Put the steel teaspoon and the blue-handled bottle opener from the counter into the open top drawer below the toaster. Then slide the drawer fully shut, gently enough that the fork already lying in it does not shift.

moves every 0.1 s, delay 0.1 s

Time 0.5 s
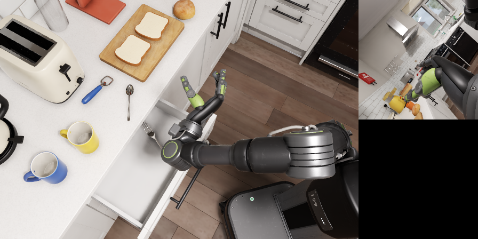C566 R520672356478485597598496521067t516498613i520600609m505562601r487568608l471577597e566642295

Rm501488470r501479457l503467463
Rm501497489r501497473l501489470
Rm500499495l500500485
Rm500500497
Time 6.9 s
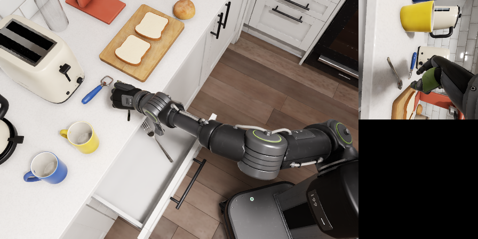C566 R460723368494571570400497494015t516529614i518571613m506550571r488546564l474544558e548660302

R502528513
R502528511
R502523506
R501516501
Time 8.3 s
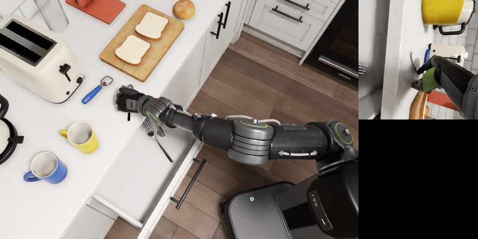C566 R461739373494571570400497494013t514532614i518572613m506550571r488546564l474544558e544665309

R501499500t502506500
Rt502506500
Rt502508499i500504500
Rt502507499
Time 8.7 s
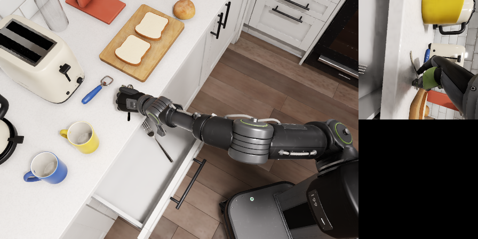C566 R461739373494571570400497494008t515537614i518572613m506550571r488546564l474544558e544664309

Rt502507499
Rt501505500i499505500
Ri499505500
Rt501504499i499505500
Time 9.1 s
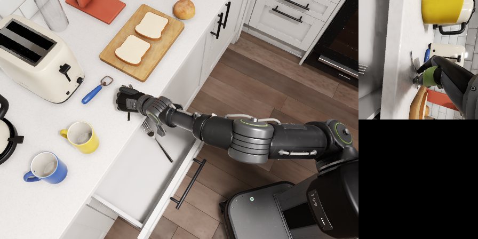C566 R461739373494571570400497494005t515543614i517578613m506550571r488546564l474544558e544664309

Rt502506498i500499500r500500499
Rt502510497i501492500m500500498r500500498l501500498
R501498499t502514495i501487500m500500497r500500497
R501494499i501489499l501500498
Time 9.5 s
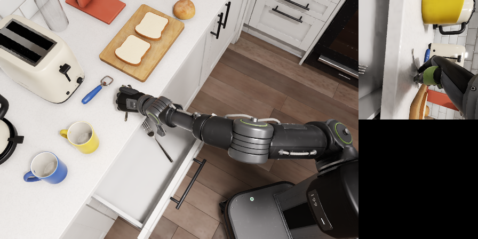C566 R461739373494571570400497494000t517552611i518573613m506550569r488546562l474544557e544664309

R501486499t501509496i501488499m500500497r500500498l501500498
R501476499t501508496i501492499r500500498
R501469499t501505498i501496500m500500497r500500498l500500498
R501463499t500501500i500501500r500500498l500500498
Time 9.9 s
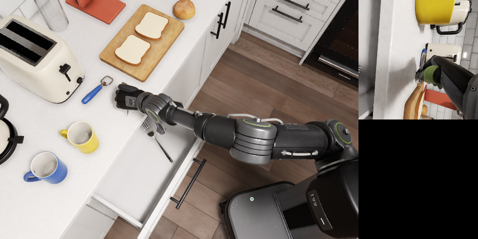C566 R461731373494571570400497494000t517555609i519567613m506551567r488546559l475544555e546661307

R501461500r500500498
R501466499i500498500m500500498
R501476499t501503499m500500498r500501499
R501487499r500501499
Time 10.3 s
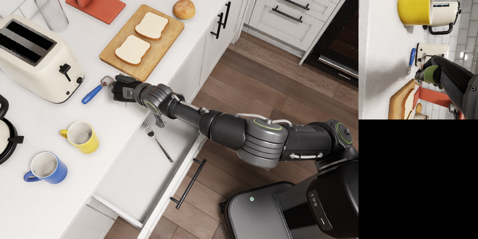C566 R461719373494571570400497494000t517554610i519567613m506551565r488547558l475544553e549656305

Rm500499498
Rt500502499i500497500m500499499l499501499
hold
hold
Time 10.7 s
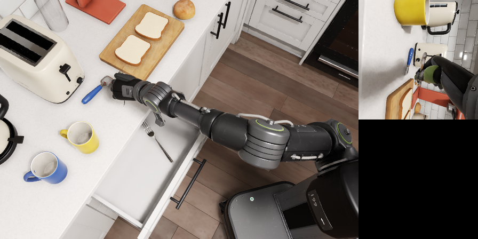C566 R461718373494571570400497494000t517553610i519567613m506551564r488547557l474545553e549656305

R504498493498499500500
R508497482495498500500
R512496468490496500500
R516496456486495499500
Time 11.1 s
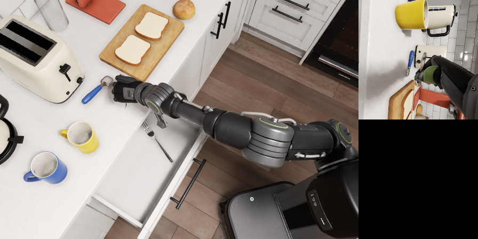C566 R463717367492576565400497492000t517553610i519566613m506550564r488547557l474545552e553651305

R518497450484494499500t500505498i500497499
R519499447484494499500t501506497i501495499m500500498r500500499
R519502447485494498500t501508497i501494499l500500499e523480500
R519505447485495498500t502510496i501494499r500501498e520484499
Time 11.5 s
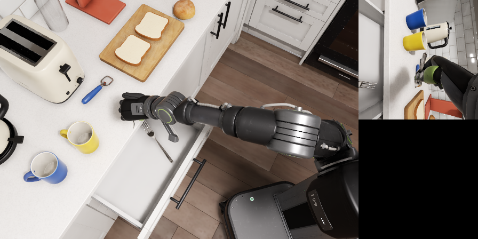C566 R470718347489587547401496484000t517552611i519564613m506550563r488547556l474545552e563641305

R518512449486495498500t502512495i501493499l500501499e515488504
R517521453487495498500i501492498
R513532464490496498500i501491498
R509541475493498499500
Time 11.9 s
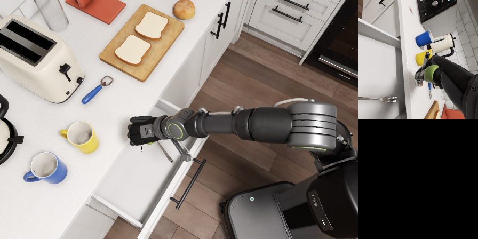C566 R476726328488594531402495479000t517553610i519564613m506551562r488548555l474546551e566637310

R505547487496499499500
R502550494t501506497i500495499m500500499
R501550498t501505498i500497499
R501550499t501504498i500495499
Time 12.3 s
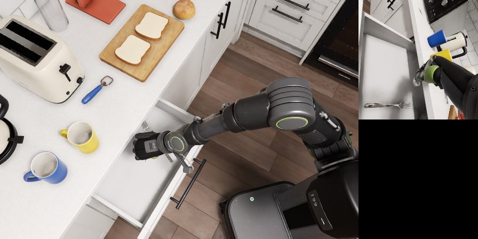C566 R477745325489595528402495479000t516553610i519564612m506551562r488548555l474546551e557644324

R501547498t501505498i501494499
R502543497t502507497i501493498
R503535494t502512494i501492498e486528518
R504527492t502509496e489523512
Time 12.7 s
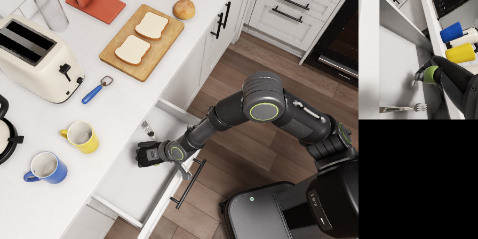C566 R477763324489595528402495479000t516553610i519564612m506551561r488548555l474546551e549656333

R503520491
R503517492t500493503i500498500m500499510r500498509l500498507
R503516493
R503515495i500497500
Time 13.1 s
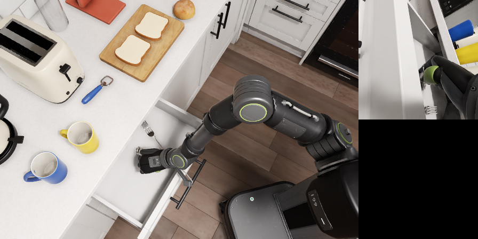C566 R478771321489595528402495478000t516549612i519563612m506550568r488546561l474544556e546663334

R502511496i500497499
Ri501496499
hold
R501499499t501507498i500496499m500500499r500500499l501500499
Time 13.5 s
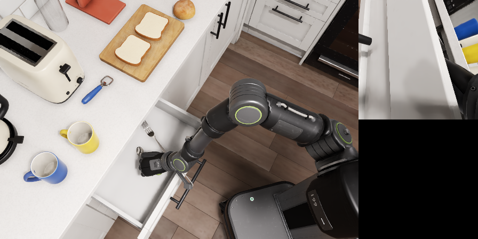C566 R479774320489595528402495478000t516545613i520558611m506550571r488546564l474544558e545665334

Rt502514495i501492498m500499497r500500497l501500498
Rt502512496i501494499
Rt502508498i501496499l500500498
Rt501503499i500498499m500501500r500500501l500500499
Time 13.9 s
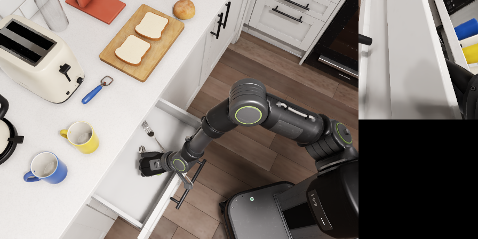C566 R479774320489595528402495478000t516547612i520558611m506549568r488546561l475544556e545665334

Rt500499500i499500500m500501502l500500501
Rt500499500i500501500
Rt500499500i500502500
Rt500498501i499503501
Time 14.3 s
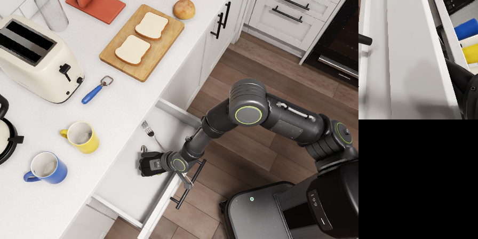C566 R479774320489595528402495478000t515544613i520558611m506550570r488546562l474544557e545665334

Rt500497500i499505501
Rt501490500i499510502r500500501l500500501
Rt501485500i498514502
Rt501482500i498517501
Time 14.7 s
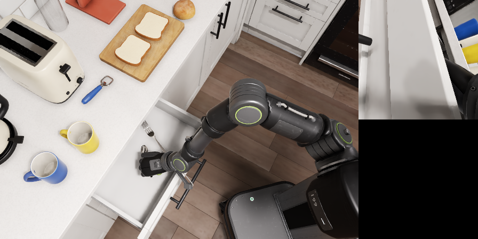C566 R479774320489595528402495478004t516538613i519566613m506550570r488546563l474544557e545665334

Rt500481499i498511500m500500501
Rt500483499
Rt501487499
Rt501492499
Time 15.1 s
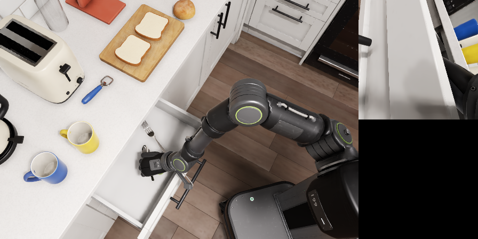C566 R479774320489595528402495478026t516520612i518574613m506550571r488546563l474544558e545665334

Ri500503500
Rt501498500
Rt501500501
Rt501502501
Rt501503501
R500493500t501504501
